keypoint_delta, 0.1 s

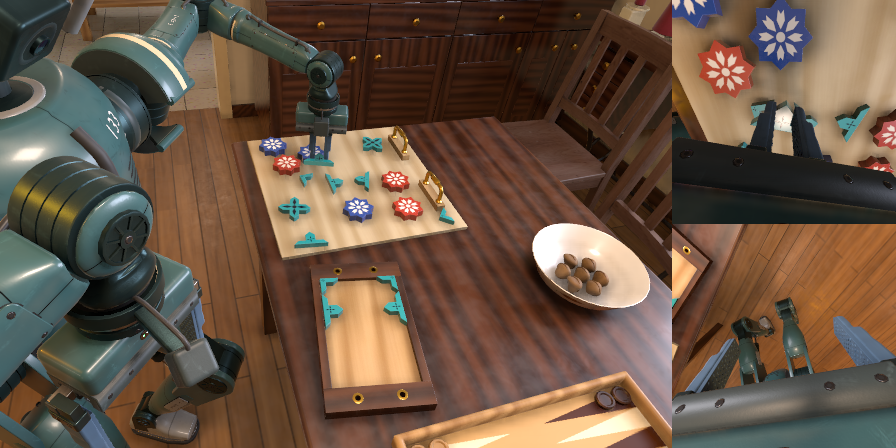R -136 412 212, 0 100 0, -42 0 -91, 110. L 11 631 909, 0 100 1, 100 0 -1, 20. Base. Camera 701, 5 68 73, 100 -8 0

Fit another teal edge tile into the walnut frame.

R500500500 L507500433494500493507500507 B500500500
